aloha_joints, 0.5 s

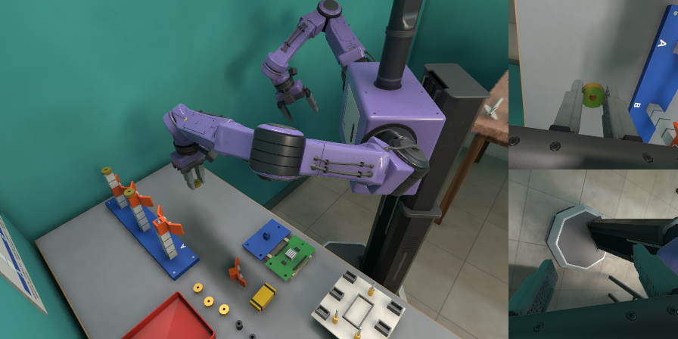R joints 151 59 36 136 -9 -108 10, 256 -222 191, -49 -1 -87, -86 16 48, 94. L joints 116 23 58 78 -35 -90 32, 580 127 158, 0 0 -100, 63 78 0, 27. Torso joints 712. Base. Camera 305 772 758, 11 -76 -64, -99 -10 -6
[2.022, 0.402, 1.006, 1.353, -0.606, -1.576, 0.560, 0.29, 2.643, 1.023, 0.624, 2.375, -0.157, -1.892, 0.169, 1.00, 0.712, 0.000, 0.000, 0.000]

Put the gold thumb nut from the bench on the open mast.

[2.175, 0.389, 0.861, 1.269, -0.398, -1.636, 1.074, 0.18, 2.643, 1.024, 0.624, 2.375, -0.157, -1.892, 0.169, 1.00, 0.712, 0.000, 0.000, 0.000]
